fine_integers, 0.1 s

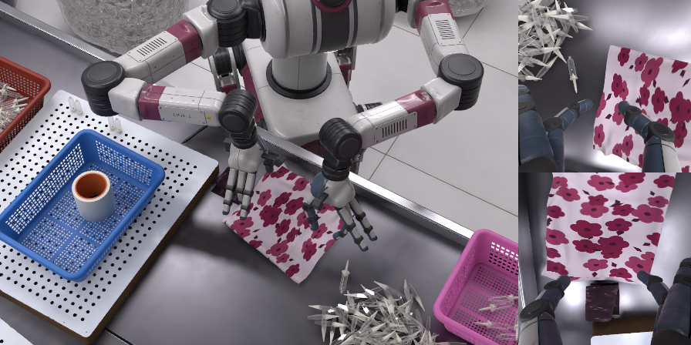R 570 -252 67, 19 13 -97, 75 -66 6, 100, tips 0 -61 145, 23 103 129, 0 56 147, -23 103 129. L 721 -128 68, 35 -17 -92, -69 -71 -13, 37, tips 0 29 146, 23 -102 130, 0 -26 147, -23 -103 129. Camera 1616 -485 1647, -56 13 -82, 23 97 0
56976,-25245,6673,-28036,-12858,-3527,9984,0,-6127,14517,2303,10301,12885,0,5628,14663,-2303,10254,12929,72115,-12797,6781,28214,-11838,6149,3707,0,2906,14562,2303,-10228,12953,0,-2570,14671,-2303,-10257,12914

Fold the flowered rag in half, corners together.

58876,-26740,7068,-26839,-15120,-3062,8293,0,-5427,14517,2303,10305,12906,0,4428,14663,-2303,10277,12923,68504,-9997,7556,27913,-12344,4869,3628,0,2831,14566,2303,-10266,12936,0,-2585,14666,-2303,-10251,12921
